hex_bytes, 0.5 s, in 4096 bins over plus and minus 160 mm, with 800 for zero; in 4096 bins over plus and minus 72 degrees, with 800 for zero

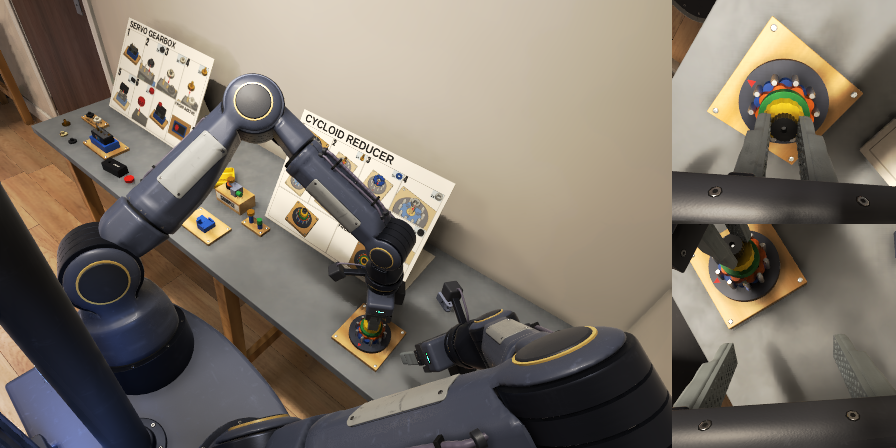R 222 706 408, -20 88 43, 91 0 42, 79. L 133 740 493, 1 100 1, 10 -1 99, 21. Base. Camera 809, 5 70 72, 100 -8 0

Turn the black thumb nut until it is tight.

8008008008008008004947FC7FD7FE800803804B3D800800800
